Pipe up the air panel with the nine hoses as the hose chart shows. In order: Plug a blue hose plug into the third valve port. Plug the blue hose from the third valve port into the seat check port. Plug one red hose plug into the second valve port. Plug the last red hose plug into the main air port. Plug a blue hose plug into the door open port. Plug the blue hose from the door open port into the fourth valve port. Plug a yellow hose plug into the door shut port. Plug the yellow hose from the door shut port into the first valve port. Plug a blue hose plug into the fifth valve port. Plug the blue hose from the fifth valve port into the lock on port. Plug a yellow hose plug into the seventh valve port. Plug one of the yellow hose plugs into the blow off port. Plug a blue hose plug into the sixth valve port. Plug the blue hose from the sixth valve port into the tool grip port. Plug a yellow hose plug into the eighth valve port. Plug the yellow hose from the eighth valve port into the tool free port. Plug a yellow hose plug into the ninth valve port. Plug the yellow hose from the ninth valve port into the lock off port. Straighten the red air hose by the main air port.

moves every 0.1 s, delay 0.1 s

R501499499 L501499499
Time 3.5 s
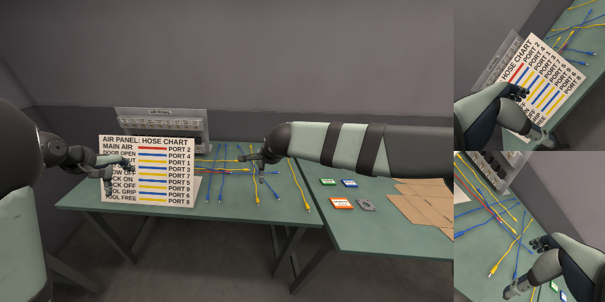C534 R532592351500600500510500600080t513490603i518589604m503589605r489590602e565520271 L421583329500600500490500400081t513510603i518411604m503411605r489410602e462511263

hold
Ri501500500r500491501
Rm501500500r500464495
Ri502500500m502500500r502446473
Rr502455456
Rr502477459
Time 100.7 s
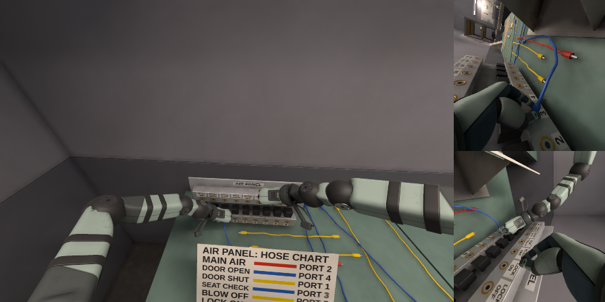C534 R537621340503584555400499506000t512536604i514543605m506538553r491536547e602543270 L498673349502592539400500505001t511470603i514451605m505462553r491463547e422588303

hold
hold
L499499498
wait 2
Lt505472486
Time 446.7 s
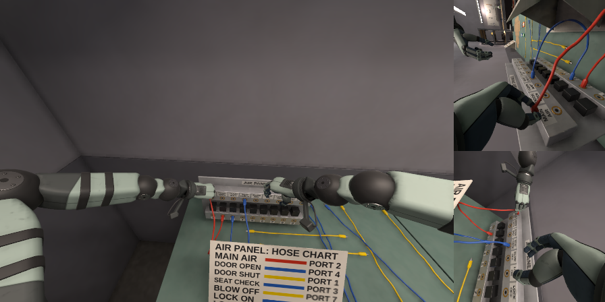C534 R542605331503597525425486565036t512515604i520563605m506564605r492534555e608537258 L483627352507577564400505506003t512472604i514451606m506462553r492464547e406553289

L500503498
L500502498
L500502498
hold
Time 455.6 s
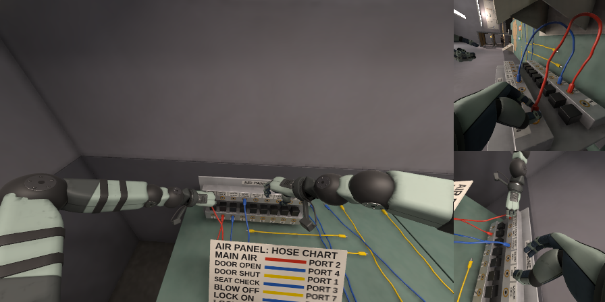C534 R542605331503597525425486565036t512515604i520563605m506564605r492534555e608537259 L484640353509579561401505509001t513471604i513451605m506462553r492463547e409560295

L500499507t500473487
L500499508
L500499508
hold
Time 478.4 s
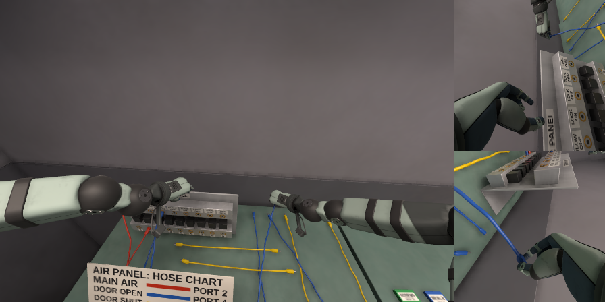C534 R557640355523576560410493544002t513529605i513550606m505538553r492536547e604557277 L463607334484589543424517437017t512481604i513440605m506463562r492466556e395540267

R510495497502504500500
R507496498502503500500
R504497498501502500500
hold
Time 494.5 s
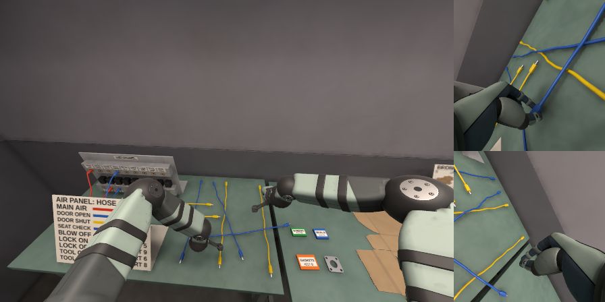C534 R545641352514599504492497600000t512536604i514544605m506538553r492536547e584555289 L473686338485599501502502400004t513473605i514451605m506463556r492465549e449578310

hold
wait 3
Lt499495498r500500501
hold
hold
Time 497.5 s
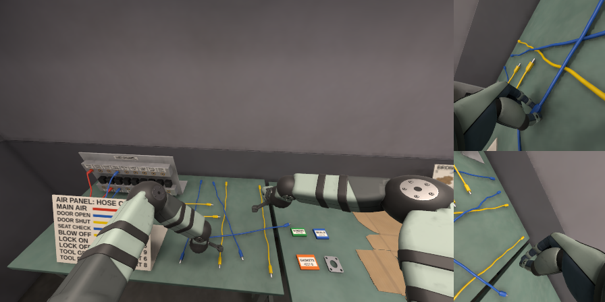C534 R545641352514599504492497600000t512536604i514544605m506538553r492536547e584555289 L473689338486599501502502400004t512473604i514451605m506463556r492465550e450581310

L500499499t501494499i500506498
Lr500500499
Lm500500499
Li501506498
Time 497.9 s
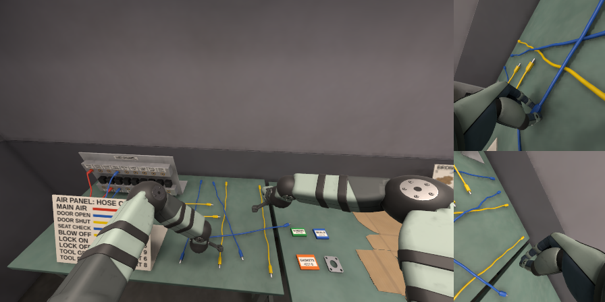C534 R545642352514599504492497600000t512536604i514544605m506538553r492536547e584555289 L473689338485599501502502400004t512473605i513451605m506463556r492465550e450581310

hold
hold
Lt500496499i500503499
Lt500499500i500501500
Lt500501500i500499500
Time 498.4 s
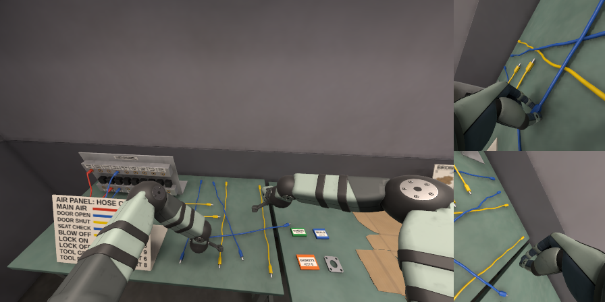C534 R545641352514599504492497600000t512536604i514544605m506538553r492536547e584555289 L473689338485599501502502400004t512473605i513451605m506463555r492465549e450581310

hold
Lt500502500i500499500
Li500499500
Lt500505500i499496500
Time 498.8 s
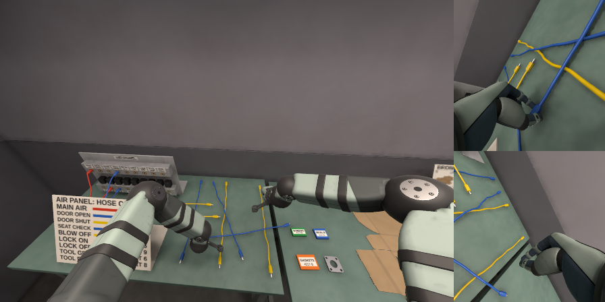C534 R545641352514599504492497600000t512536604i514544605m506538553r492536547e584555289 L473689338485599501502502400006t512475605i513449605m506463555r492465549e450581310

hold
Lt501505500i500497500
Lt501504500
hold
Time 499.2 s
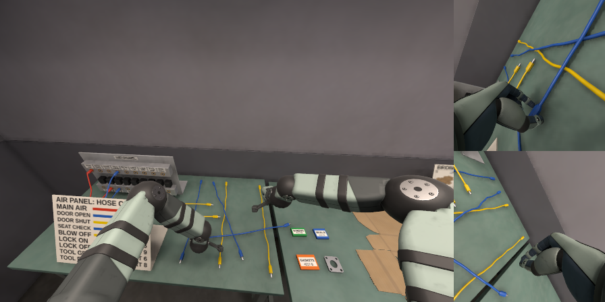C534 R545641352514599504492497600000t512536604i514544605m506538553r492536547e584555289 L473689338485599501502502400012t512479605i513446605m506463555r492465549e450581310

hold
hold
Lt500497500i500501500m499501507r500501506
Lt500493500i500505500
hold
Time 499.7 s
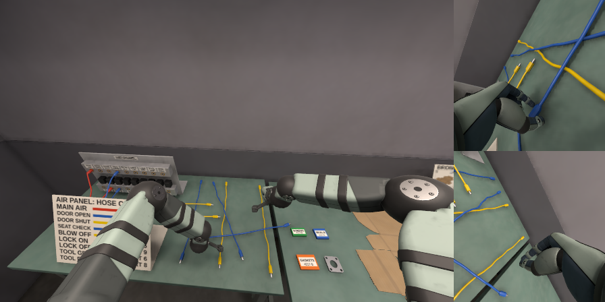C534 R545641352514599504492497600000t512536604i514544605m506538553r492536547e584555289 L473689338485599501502502400013t513480605i513446605m505464558r492466552e450581310

Lt500493500i500505500
Lt500494500i501505500
Li501506500
Lt500495499i500504499
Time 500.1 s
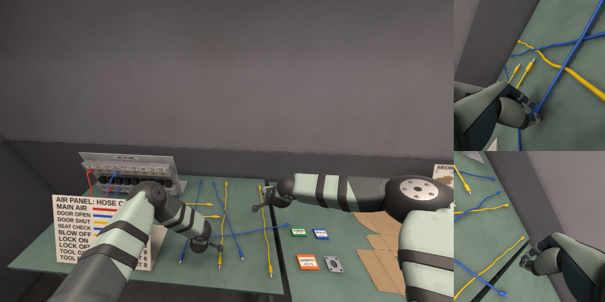C534 R545641352514599504492497600000t512536604i514544605m506538553r492536547e584555290 L473689338485599501502502400005t513474605i513451606m505464562r492466555e450581310

Lt501491497i501508497m500500498r500500498
Lt501488495i502511495m500500497
L499500499t501488496r500500497
Lt501487496i502512496m500500497
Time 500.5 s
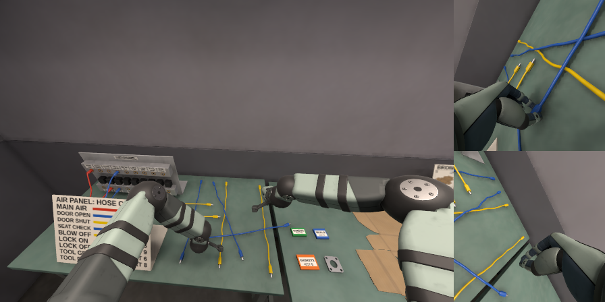C534 R545642352514599504492497600000t512536604i514544605m506538553r492536547e584555289 L473689338485599501502502400003t513473605i514452606m505463560r492466554e450581310

Lr500500498
Lm500500497r500500498
hold
Lm500500497r500500498
hold
Lm500500498r500500498
Lm500500498r500499498
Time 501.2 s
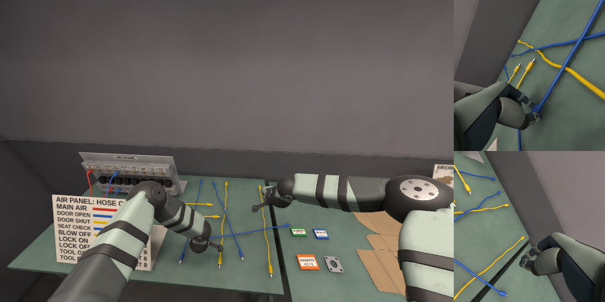C534 R545641352514599504492497600000t512536604i514544605m506538553r492536547e584555289 L473689338485599501502502400003t512473605i514452606m505463555r492466549e450581310

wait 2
L500497499t502487496m500499499r500499499
L499494499
L499491499
L498488499
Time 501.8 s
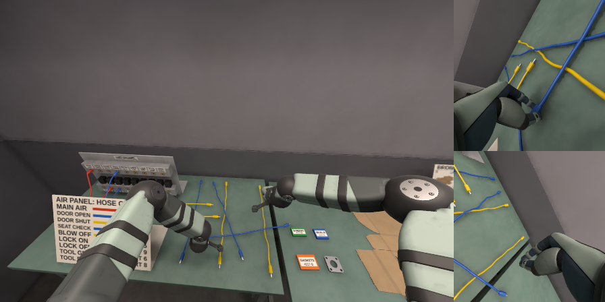C534 R545642352514599504492497600000t512536604i514544605m506538553r492536547e584555289 L472688338485599501502502400003t513473605i514452606m505462553r492464547e449579310

L497486499
L496484500500500501500
L495484501500501502500
L495485503500502503500
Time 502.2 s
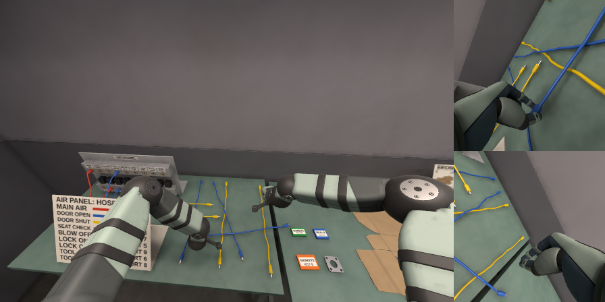C534 R545641352514599504492497600000t512536604i514544605m506538553r492536547e584555289 L471683338485599501502502400003t513473605i514452606m505462553r492464547e448575310

L493486504500502504500
L492487506500502505500
L490487508500502504500
L490488508500502504500
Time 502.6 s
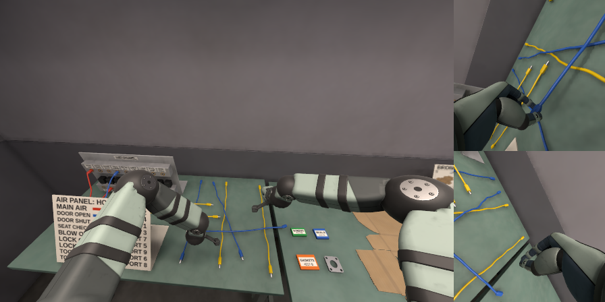C534 R545641352514599504492497600000t512536604i514544605m506538553r492536547e584555289 L469677340480598502499502400003t513473605i514452606m505462553r492464547e447570309

L489488509501502504500
L489488510501502504500
L489488511500502504500
L488488511500502504500
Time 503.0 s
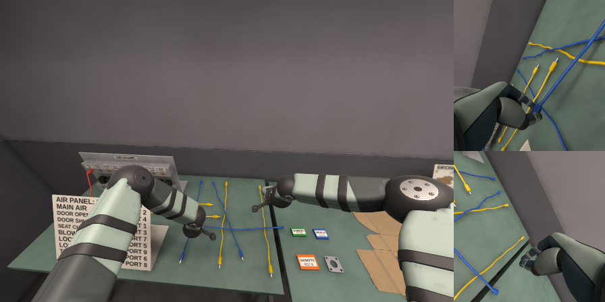C534 R545641352514599504492497600000t512536604i514544605m506538553r492536547e584555289 L464672345474597503496502400003t513473605i514452606m505462553r492464547e445566308

L487489511501502504500
L488489511501502504500
L488489510500502504500
L488489509500502504500
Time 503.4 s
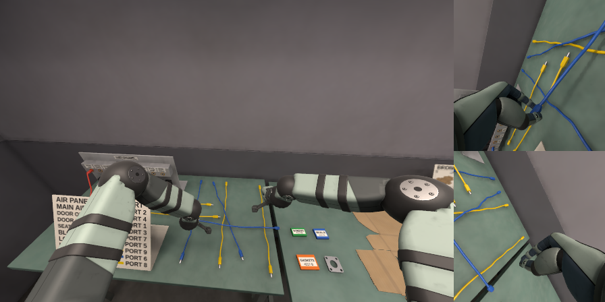C534 R545641352514599504492497600000t512536604i514544605m506538553r492536547e584555289 L458667350468595504493502400003t513473605i514452606m505462553r492464547e443561307

L488489508500502504500
L488489507500502503500
L487489507500502503500
L488489507501502503500
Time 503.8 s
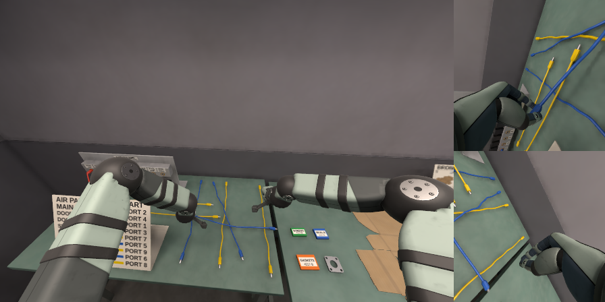C534 R545641352514599504492497600000t512536604i514544605m506538553r492536547e584555289 L453664353464593505490501401003t513473605i514452606m505462553r492464547e441558306

L488489507501501503500
L487489507500501503500t503488497i502513495e490496497
L486489507500501502500
L486490506500502502500
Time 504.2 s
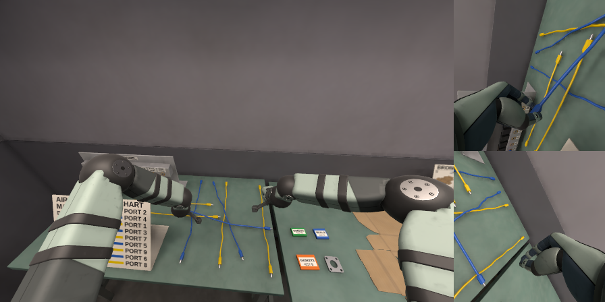C534 R545641352514599504492497600000t512536604i514544605m506538553r492536547e584555289 L448659357460591506488501401003t513473605i514452606m505462553r492464547e438555305

L487490506501502503500
L487491506501501503500
L487491506500501503500
L486490506500501502500t500487496
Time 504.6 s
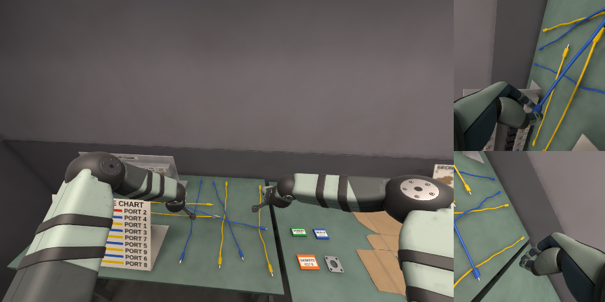C534 R545641352514599504492497600000t512536604i514544605m506538553r492536547e584555289 L441655361456589508485501401004t514473605i514452606m505462553r492464547e434552303

L486491506500501502500
L485491506500502503500
L487492505
L489493504500501502500
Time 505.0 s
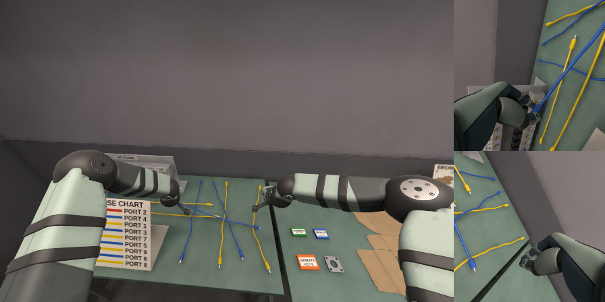C534 R545641352514599504492497600000t512536604i514544605m506538553r492536547e584555289 L436652363453588508483500401004t514473605i514452606m505462553r492464547e432551302

L493495503
L495496502501501502500
L497497500
hold
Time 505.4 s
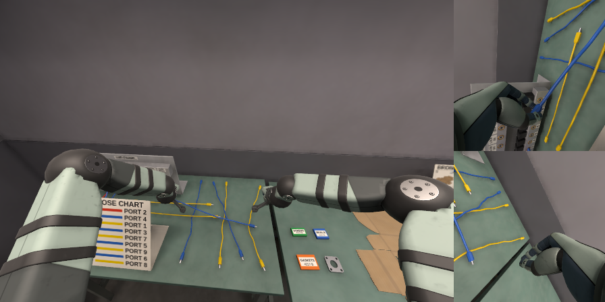C534 R545641352514599504492497600000t512536604i514544605m506538553r492536547e584555289 L432650365451587509482500402004t513473605i514452606m505462553r492464547e431550301

hold
hold
R497503499500502500500t501506498i501493497
R493508499500504500500t501498499i500501499m500499503r500499503
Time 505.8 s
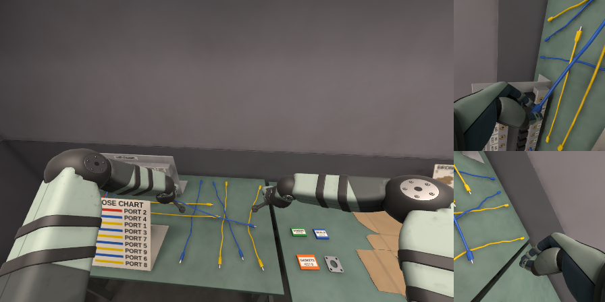C534 R545641352514599504492497600000t512536604i514544605m506538553r492536547e584555289 L432649365451587509482500402004t513473605i514452606m505462553r492464547e431549301

R488513499500506500500t500488500i498511500m500500506r500497506
R484517499501507500500t500485500i498515500m500499508r500498506
R482524500501510500500r500499505
R481529500500512500500m500499503r500500504
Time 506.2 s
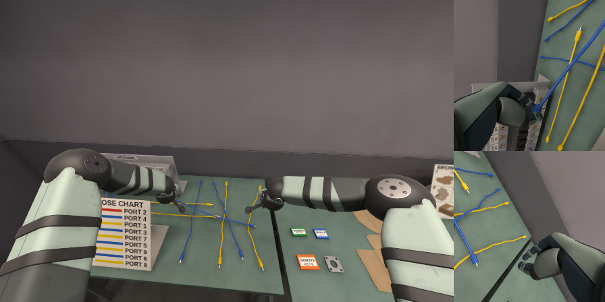C534 R540648352514599503501497600007t512525604i513554605m506537559r492533553e574560295 L432649365451587509482500402004t513473605i514452606m505462553r492464547e431550301

R483531501500512500500m500500502
R488531500501512500500
R493532500501510500500
R498533499500507500500
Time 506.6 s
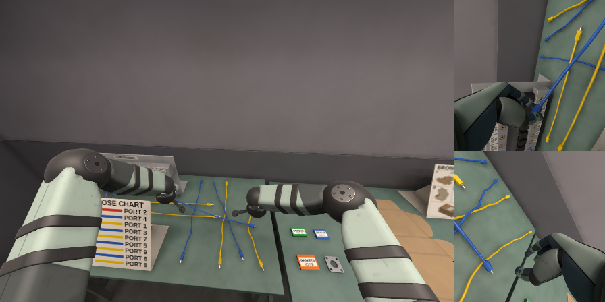C534 R534660353514599501517497598014t512521604i512559605m506537562r492533556e564569298 L432650365451587509482500402004t513473605i514452606m505462553r492464547e431549301

R500534499
R501533498
R501530498501500500500e496526499
R502526498
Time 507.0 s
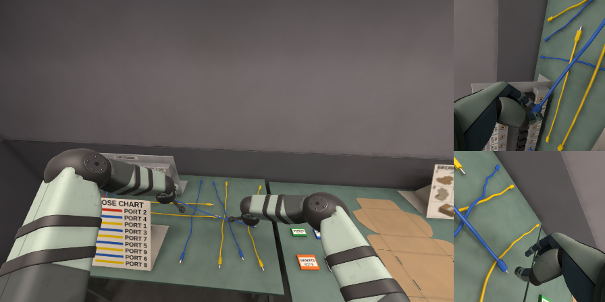C534 R533676353515599500523497597015t512520604i512559605m506537562r492533556e558583299 L432650365451587509482500402004t513473605i514452606m505462553r492464547e431549301

R501519499
R500514498
hold
R501502498
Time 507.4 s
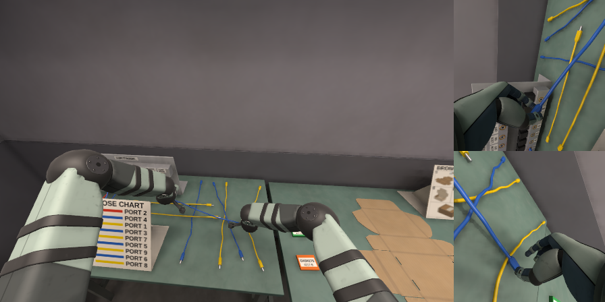C534 R533684353514599500523496597015t512520604i512559605m506537562r492533556e557588299 L432650365451587509482501402004t513473605i514452606m505462553r492464547e431550301

hold
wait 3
R501498499
R501497499
R501497499
